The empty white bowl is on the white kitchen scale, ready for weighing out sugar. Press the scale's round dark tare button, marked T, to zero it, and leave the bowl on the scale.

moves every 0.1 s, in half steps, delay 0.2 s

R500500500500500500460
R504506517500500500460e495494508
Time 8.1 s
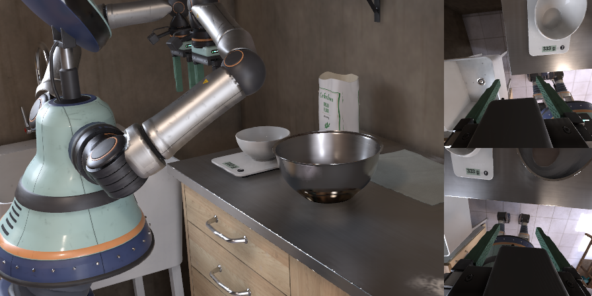C518 R480610659500600500546500411080e499577595 L460621746500600500547500412080e390570742

R510518541500500500460e484484523
R517526567e475480541
R525530584e476494561
R528536591501500498460
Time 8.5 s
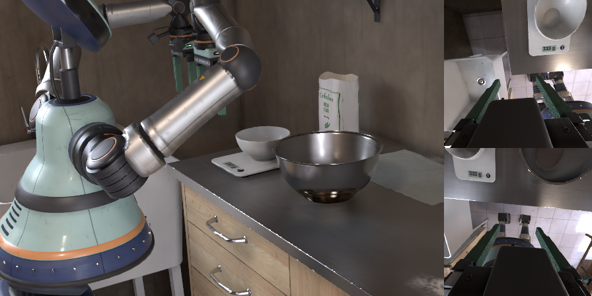C518 R481613664500600500546500411080e497576597 L460621746500600500547500412080e390570742

R528542588501500498460
R525548581503500499460
R524554579503500499460
R522562578501500498460
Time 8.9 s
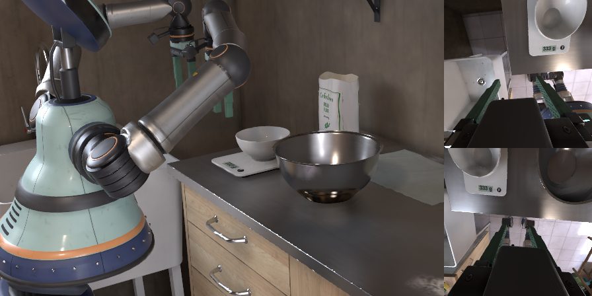C518 R487621683500600500546500411045e492577613 L460621746500600500547500412080e390570742

R520568578
R517574572
R516580562
R515578544
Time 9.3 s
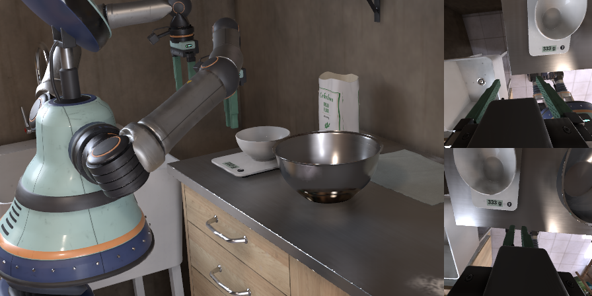C518 R491635700500600500546500411009e486586628 L460621746500600500547500412080e390570742

R508568529
R505546515
R501520506
hold
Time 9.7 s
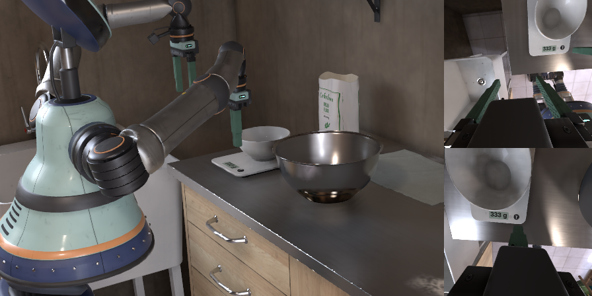C518 R493650708500600500547500411000e480597638 L460621746500600500547500412080e390570742

hold
R502504501
R503530499
R503556499
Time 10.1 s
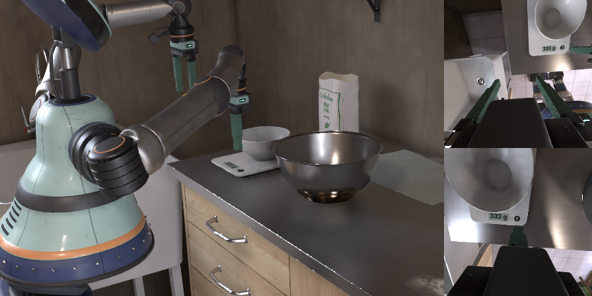C518 R494651709500600500546500411000e481598639 L460621746500600500547500412080e390570742

R503562499
R500556500
R500544500
R500530500
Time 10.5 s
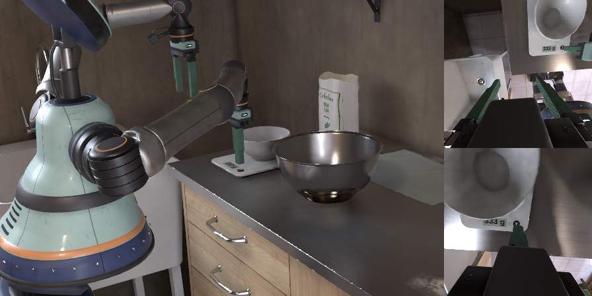C518 R494662709500600500546500411000e483603638 L460621746500600500547500412080e390570742

R502516501
hold
hold
R500470500499500502540
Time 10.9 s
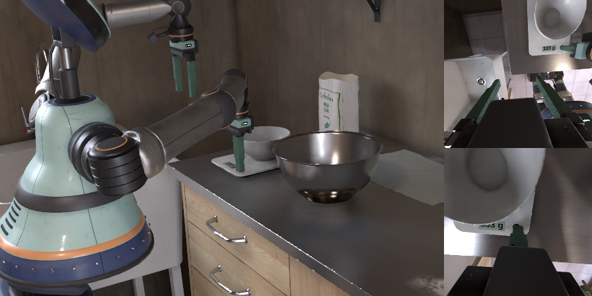C518 R494666708501600501546500411000e484605638 L460621746500600500547500412080e390570742

R499426502499500502540
R491394499500500500540
R484388495501500498540
R480394490500500500540
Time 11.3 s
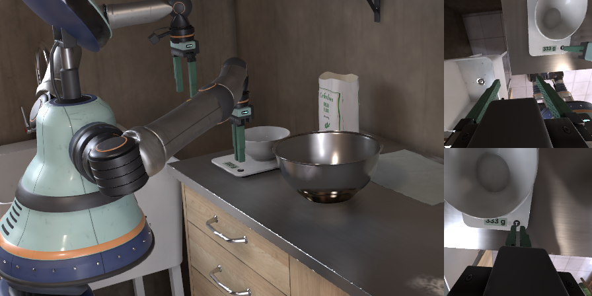C518 R494656709500600500546500411012e482602638 L460621746500600500547500412080e390570742

R479406485500500500540
R479426485500500500540
R481448488500500500537
R489474495
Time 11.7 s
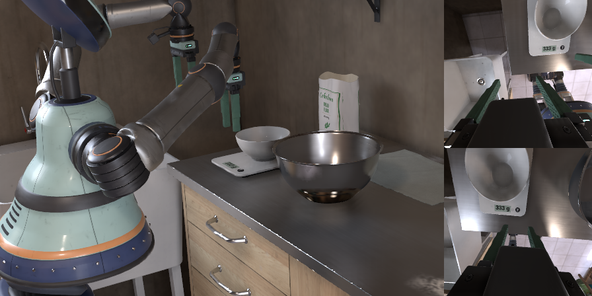C518 R490634706500600501546501411048e479591637 L460621746500600500547500412080e390570742

hold
hold
hold
hold
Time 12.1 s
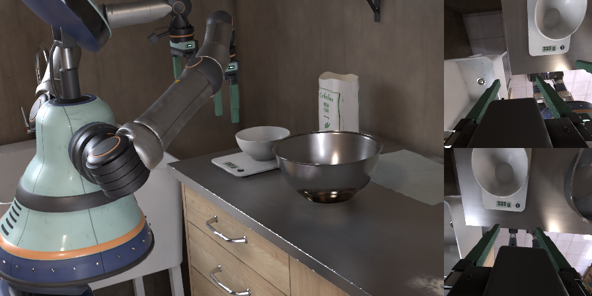C518 R488629705500600501546500411080e478587636 L460621746500600500547500412080e390570742

hold
hold
hold
hold
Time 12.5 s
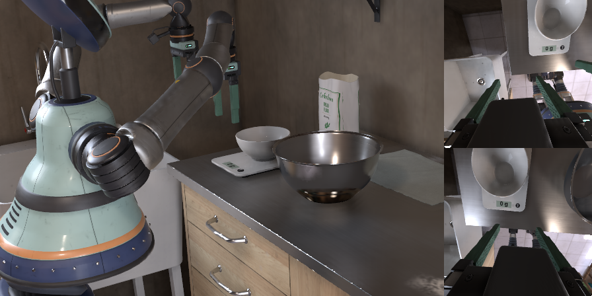C518 R488629705500600501546500411080e477587636 L460621746500600500547500412080e390570742

hold
hold
hold
hold
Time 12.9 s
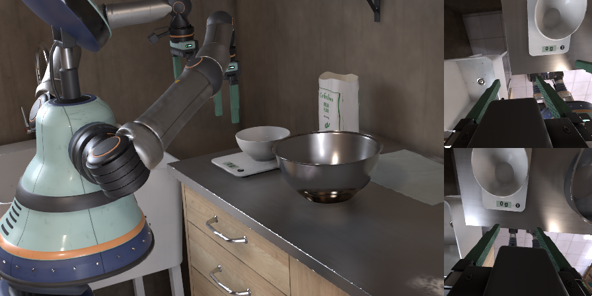C518 R488629705500600501546500411080e478587636 L460621746500600500547500412080e390570742

done
